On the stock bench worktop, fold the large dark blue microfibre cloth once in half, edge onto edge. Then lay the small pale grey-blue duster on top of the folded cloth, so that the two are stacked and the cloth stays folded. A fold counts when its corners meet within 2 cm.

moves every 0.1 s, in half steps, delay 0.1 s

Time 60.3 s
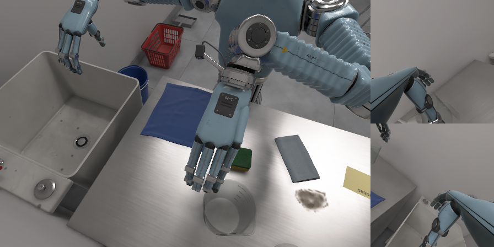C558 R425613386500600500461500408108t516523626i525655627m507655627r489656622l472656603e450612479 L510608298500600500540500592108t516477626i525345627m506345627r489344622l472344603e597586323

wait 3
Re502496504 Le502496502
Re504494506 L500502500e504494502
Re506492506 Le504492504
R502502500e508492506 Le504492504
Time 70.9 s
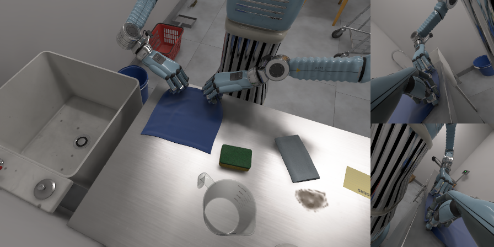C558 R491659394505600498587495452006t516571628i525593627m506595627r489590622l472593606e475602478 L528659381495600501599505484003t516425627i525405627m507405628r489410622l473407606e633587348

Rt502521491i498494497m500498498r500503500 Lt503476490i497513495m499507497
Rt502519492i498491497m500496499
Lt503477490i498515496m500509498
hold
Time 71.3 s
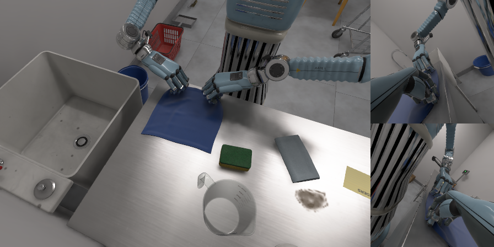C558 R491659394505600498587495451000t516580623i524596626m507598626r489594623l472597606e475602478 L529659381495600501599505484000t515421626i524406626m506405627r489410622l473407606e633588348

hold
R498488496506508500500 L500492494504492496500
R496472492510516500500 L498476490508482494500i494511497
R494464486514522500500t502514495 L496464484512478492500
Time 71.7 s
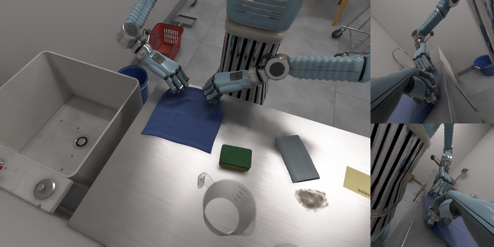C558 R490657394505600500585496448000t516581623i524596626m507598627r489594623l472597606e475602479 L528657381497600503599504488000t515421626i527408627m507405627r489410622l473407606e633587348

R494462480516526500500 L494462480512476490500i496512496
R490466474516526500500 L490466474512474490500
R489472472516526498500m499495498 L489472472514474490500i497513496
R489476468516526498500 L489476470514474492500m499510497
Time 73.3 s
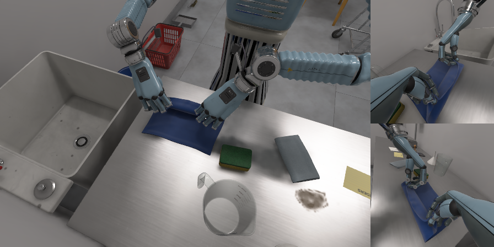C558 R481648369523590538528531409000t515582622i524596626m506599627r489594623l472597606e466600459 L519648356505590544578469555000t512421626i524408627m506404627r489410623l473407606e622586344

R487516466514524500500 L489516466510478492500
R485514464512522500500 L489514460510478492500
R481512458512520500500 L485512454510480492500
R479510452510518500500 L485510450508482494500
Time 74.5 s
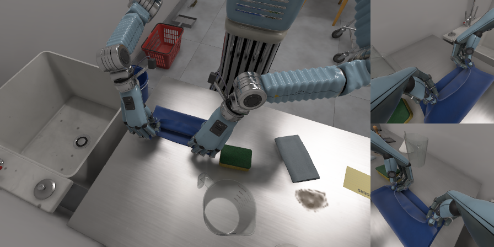C558 R474653348536582545502547412000t514582622i524596626m506599627r489594623l472597606e467600435 L512653335499582557556453568000t512421626i524409627m507404627r489410623l473407606e609586342

Rt503508499i499493498m500496499r500503501l500503501 L500498500t506480492i498509497m500508498r500499500l499498500
R500498500t502492505i501510502m501511502r500517503l499517504 L500496500500500498500t505493498i500497499m500498499r500489501l499489501e496490494
R500494500t502472507i500527504m501527502r500528502l497529503 L500496498t504510501i501482501m500486500r500478500l499481501
R498492498t502464504i500533502m500533501r500531500l499533500 L500494496t504518501i500479501m499482500r500482500l500480500
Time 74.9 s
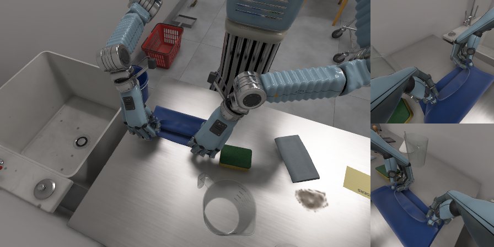C558 R474653348536582545502547412008t516579625i525602628m507606628r489606625l471608610e467600435 L512653335499582557556453568001t513420626i525405627m507401627r489403623l472400607e609585342

R500492496t500468500i500527499r500521499l501524497 L498490496t503520501i500479500m499483500r500488499
R500490494i500516497m500513498r500515498l503514496 L498488496t500513501i500490500m500492500r500492499l501491499
R498480494r500509498l502506497 L498478496t500504501i500497500m500498500
R496460494 L500454494t500499500i500501500
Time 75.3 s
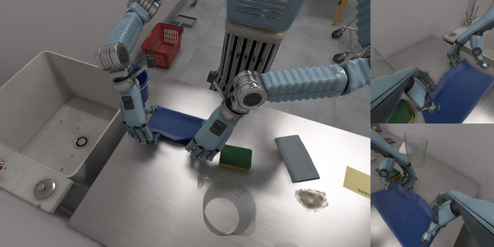C558 R474651347536582545502547412077t516542627i525635628m507636628r489635624l472639607e466600434 L511651334499582557556453568041t516440628i525382628m506383627r489384622l472382607e608584341

R490440498496498504500r500502499 L512436494496506504500t500497498m500501500
R478426508490496508500 L538430495488516506500t500497498
R468426519484494512500 L560442499482524508500t500499499
R455440529478492514500 L572464501480528510500
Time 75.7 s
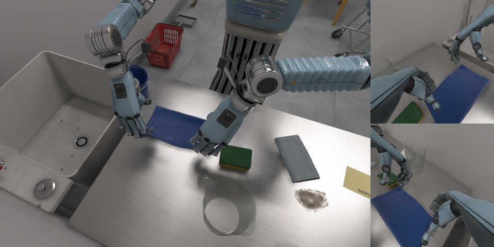C558 R470637348531586541502542409079t516542627i525637627m507638627r489638623l473641606e462596435 L516638332501586552562459567038t516438628i525383627m506384628r489383622l473380607e614579338

R449456535474490516500 L578482505478530510500
R449464539474490518500e495496568 L578486505478530510500e596468516
R449468539474490518500 L578488505480530510500
R449468539474490518500 L580488505480530510500
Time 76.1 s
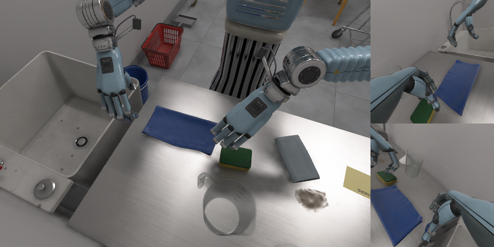C558 R458628354517595524504524403079t516542627i525637627m507638627r489638623l473641606e459594449 L533633332503593535578476557038t516438627i525383627m506384628r489383622l473380607e634572340

R449470539476490518500 L582492505478530510500
R451472537476490516500 L588496506478530510500
R457476531480492514500 L596504504480528510500
R468482523486496512500 L604516504482526508500
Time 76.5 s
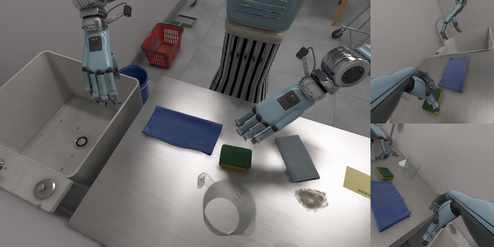C558 R447622361504600506510505401079t516542627i525637627m507638627r489638623l473641606e460592463 L551632333502598518591491541038t516438627i525383627m506384628r489383622l473380607e654563348

R480490514492498508500 L592520500486522506500
R492496506496498502500 L560514499492512504500
L532510497496506502500
L522510500498504500500
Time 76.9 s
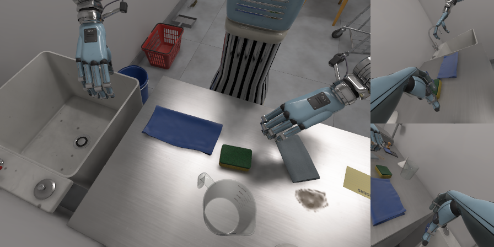C558 R443619364500600500512500401079t516542627i525637627m507638627r489638623l473641606e461592468 L568635333499600508596499529038t516438627i525383627m506384628r489383622l473380607e665550356

L522506498498504500500
L518508504498506502500e486462482
Re500500498 L518508504498506502500e471448469
Re500500500 L524506496496504500500e469444471
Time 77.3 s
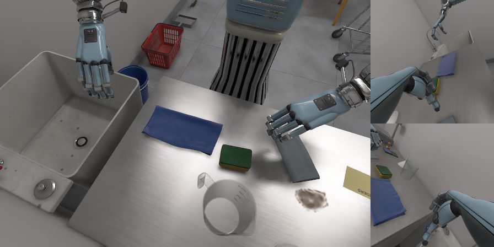C558 R443620364500600500512500401079t516542627i525637627m507638627r489638623l473641606e461592468 L572636333498600506597500526038t516438627i525383627m506384628r489383622l473380607e664544354

L528506493496502500500
L532512499496504500500
L546532501494508502500
L560550501492512502500
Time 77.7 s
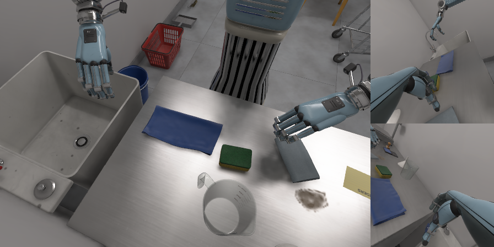C558 R443620364500600500512500401079t516542627i525637627m507638627r489638623l473641606e461592468 L578639332496600502598503522038t516438627i525383627m506384628r489383622l473380607e660535350

L544556503e500530496
L518550502498504500500e498538494
L504530502e494528496
Le500508500
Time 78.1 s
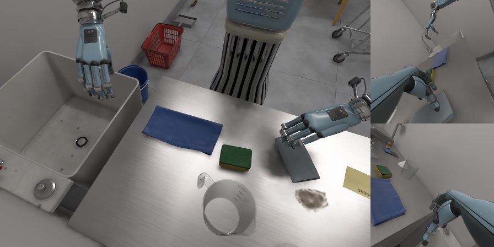C558 R443620364500600500512500401079t516542627i525637627m507638627r489638623l473641606e461592468 L586650332495600499599505516038t516438627i525383627m506384628r489383622l473380607e659541349

hold
hold
R500500500 L502514498t500495500i500505500m500505500r500505500l500504500
L502528498502498500500
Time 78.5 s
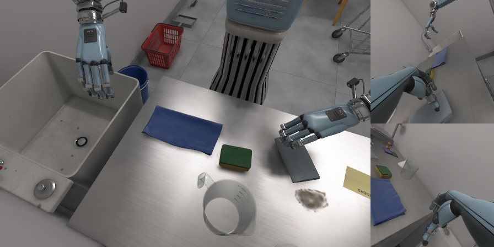C558 R443620364500600500512500401079t516542627i525637627m507638627r489638623l473641606e461592468 L586650332495600498599505517038t516438627i525384627m506384628r489383622l473380607e659542349

L502532500t500499500i500501500m500501500l500504500
L502528500t500492498i500506499m500504499
L502522500t500499499i500501500m500501500
L502518500m500501500
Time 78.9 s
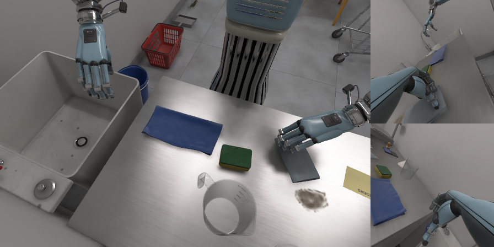C558 R443620364500600500512500401079t516542627i525637627m507638627r489638623l473641606e461592468 L586657332495600500598505517025t516431626i525390627m506389627r489387622l472385607e657547347

hold
L502506502500500500500
Lt500503500m500499500
hold
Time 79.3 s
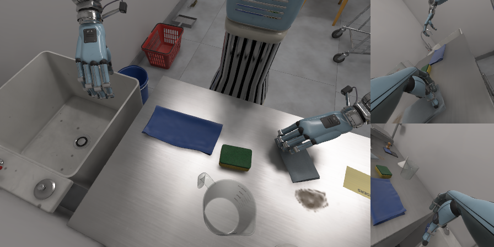C558 R443620364500600500512500401079t516542627i525637627m507638627r489638623l473641606e461592468 L586658332495600499598505517026t516432626i525389627m506389627r489387622l472385607e657549347

Lt500500502i500505500m500505500r500505500l500505500
Lt500497500m500505500
Lt500495500i500505500m500505500r500505500l500505500
Lt500494499i500505500m500505500r500505500l500505500
Li500505500m500505500r500505500l500505500
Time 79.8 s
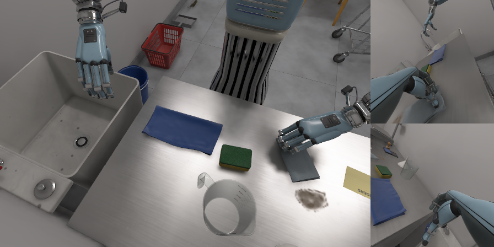C558 R443620364500600500512500401079t516542627i525637627m507638627r489638623l473641606e461592468 L586658332495600499598505517020t516430627i525394627m506394627r489392622l472390607e657549347

L502506500i500505500m500505500r500505500l500505500
Li500505500m500505500r500505500l500505500
Lt500499500i500505500m500505500r500505500l500505500
Lt500499500i500505500m500505500r500505500l500505500
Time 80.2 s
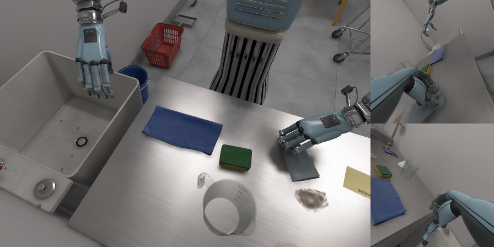C558 R443620364500600500512500401079t516542627i525637627m507638627r489638623l473641606e461592468 L586658332495600499598505517010t516426626i525399627m506399627r489399622l472397607e657549347

Li500505500m500505500r500505500l500505500
Li500506500m500505500r500505500l500505500
Lt500498500i499502500m500501500r500504500
Lt501490497i498506498m500503498r500503500l500503500
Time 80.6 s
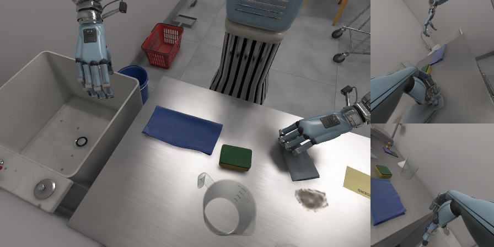C558 R443620364500600500512500401079t516542627i525637627m507638627r489638623l473641606e461592468 L586658332495600499598505517007t516426627i526403628m507403628r489405622l472403607e657549347

Lt502482494i497510497m499505498r500502500
Lt503477491i497514495m499508497
L502506500t503481492
hold
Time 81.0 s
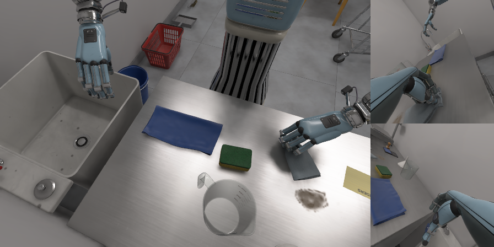C558 R443620364500600500512500401079t516542627i525637627m507638627r489638623l473641606e461592468 L586658332495600499598505517002t515421626i524403628m506403627r489408622l472406607e657549347

hold
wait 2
L500500500e510504508
Le520514518
Le526518524
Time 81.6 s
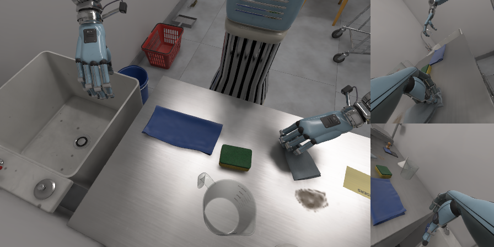C558 R443620364500600500512500401079t516542627i525637627m507638627r489638623l473641606e461592468 L586658332495600499598505517001t515420626i524403628m506402627r489408622l472406607e657549348

Le526522526
Le522524524
Le520518522
Le518522522
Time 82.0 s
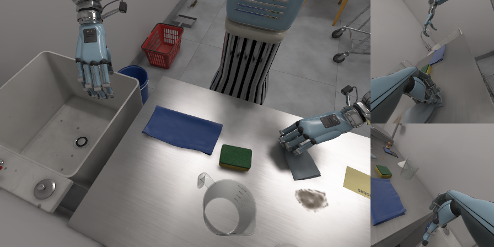C558 R443620364500600500512500401079t516542627i525637627m507638627r489638623l473641606e461592468 L586658332495600499598505517001t515420626i524403628m506402627r489408622l472406607e663553353

Le518518522
Le514522520
Le514520520
Le512518518
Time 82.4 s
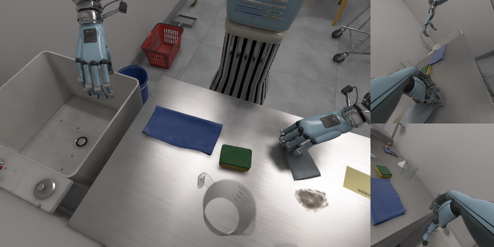C558 R443620364500600500512500401079t516542627i525637627m507638627r489638623l473641606e461592468 L586658332495600499598505517001t515420626i524403628m506402627r489408622l472406607e666556358

Le512516518
L502494500e512512518
L502470500
L502442500
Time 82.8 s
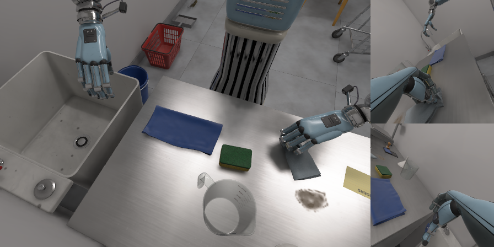C558 R443620364500600500512500401079t516542627i525637627m507638627r489638623l473641606e461592468 L586657332495600499598505517001t515420626i524403628m506402627r489408622l472406607e669559362

L498414500
L488400502500496500500
L466400505500488500500
L442416507502480500500
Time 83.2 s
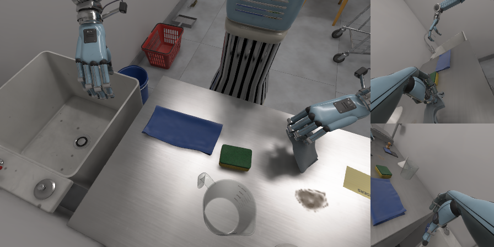C558 R443620364500600500512500401079t516542627i525637627m507638627r489638623l473641606e461592468 L585638332495600499598505520001t515420626i524403628m506402627r489408622l472406607e671545363

L418444509502470502500
L404470510500464502500
L400488512500464500500
L398496512500464500500e431576435
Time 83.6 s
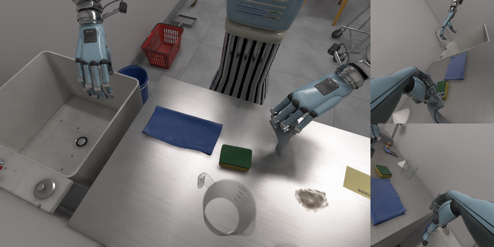C558 R443620364500600500512500401079t516542627i525637627m507638627r489638623l473641606e461592468 L569627333495600499592505539001t514420626i524404628m506402627r489408622l472406607e667541357

L396502512498462500500e411594432
L396500510498462502500e391598438
L398500512500462502500m500508497
L396500512500462500500
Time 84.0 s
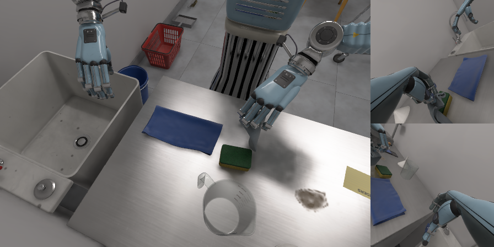C558 R443620364500600500512500401079t516542627i525637627m507638627r489638623l473641606e461592468 L544627336496600497575505566001t513420626i524404628m506402627r489408622l472406607e649559343

L396502514498462500500
L396504514498462500500e336576497
L394508514500462500500e336560513
L396512516500466500500e347550529
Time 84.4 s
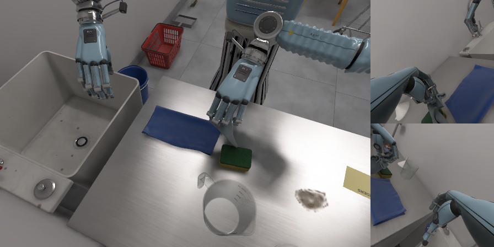C558 R443620364500600500512500401079t516542627i525637627m507638627r489638623l473641606e461592468 L522627338497600496553505585000t512420625i524405627m506401627r489408622l472406607e616578338

L404524520500472500500e367540542
L412536520500480500500e391532546
L424546521500488500500e411522544
L434554521500494502500e429514541
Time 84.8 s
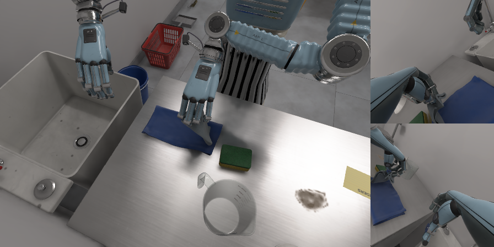C558 R443620364500600500512500401079t516542627i525637627m507638627r489638623l473641606e461592468 L502633342499600496536504593000t512420625i524406627m506401627r489408622l472406607e587586345

L442556521500498502500e443514539
L448554521
L450550519
L452546519
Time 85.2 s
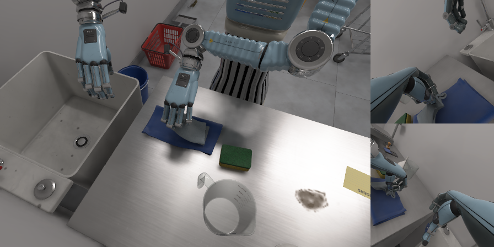C558 R443620364500600500512500401079t516542627i525637627m507638627r489638623l473641606e461592468 L489644346499600495534505594000t512420625i524406627m506401627r489408622l472406607e574589354

L454538519e457506539
L460532517e457494531
L470530511e466490523
L482526508e478498520
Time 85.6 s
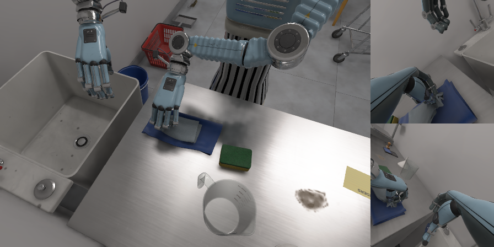C558 R443620364500600500512500401079t516542627i525637627m507638627r489638623l473641606e461592468 L480652350499600495534505594000t512420625i524406627m506401627r489408622l472406607e564590362

L494514504e492502510
L500506502
hold
hold
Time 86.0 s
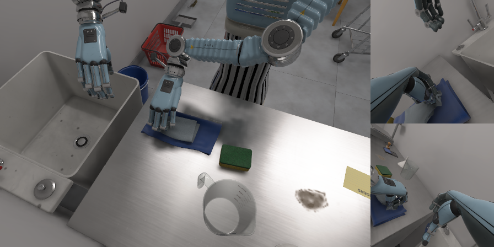C558 R443620364500600500512500401079t516542627i525637627m507638627r489638623l473641606e461592468 L478655351498600495534505594000t512420625i524406627m506401627r489408622l472406607e561590365

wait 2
L502500502t506488495i499506497m500505498r500496501l500496500
Lt505503501i501492500m500493500r500484501l499485501
L502500504t504518503i501479501m500482500r500478501l500480502
L502500504t504519503i500477501m500480500r500483500l500479500
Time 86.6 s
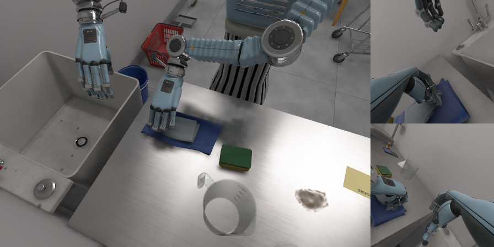C558 R443620364500600500512500401079t516542627i525637627m507638627r489638623l473641606e461592468 L478655351498600496534505594006t514421626i525400627m507397627r489398623l471396608e561590365

L502498504t502515501i500482499r500487499l501486499
L502494504t500509501i500493499r500491499l501491498
L502486502m500499500
L500466500t500501499
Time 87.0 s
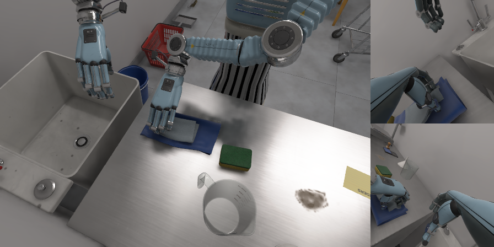C558 R443620364500600500512500401079t516542627i525637627m507638627r489638623l473641606e461592468 L479654352498600496534505594046t516442630i525379627m507379627r489380623l472377607e562590365

L502446498t500499498e496476476
L508428496e497454458
L518414492500504498500t500500499e507446448
L538416485500510498500e533454439
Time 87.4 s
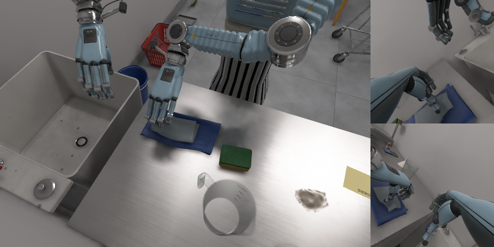C558 R443620364500600500512500401079t516542627i525637627m507638627r489638623l473641606e461592468 L480641351498600495535505594046t516442628i525379627m507380627r489379622l472376606e562584359

L558426477502514498500e559462431
L575440469504516498500e579466429
L583448466504518498500e593464434
L585454466504518496500e599462442
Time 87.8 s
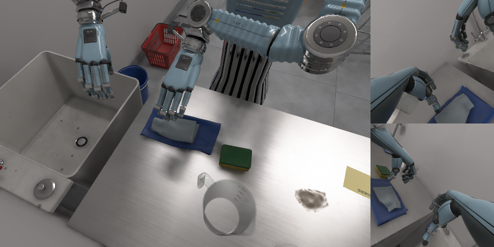C558 R443620364500600500512500401079t516542627i525637627m507638627r489638623l473641606e461592468 L493626346498600497545504589046t516442628i525379627m507380627r489379622l472376606e573575345

L585456466502518496500e605464452
L583458468502518496500e609470464
L577462471504518498500e608468474
L560470477504514498500
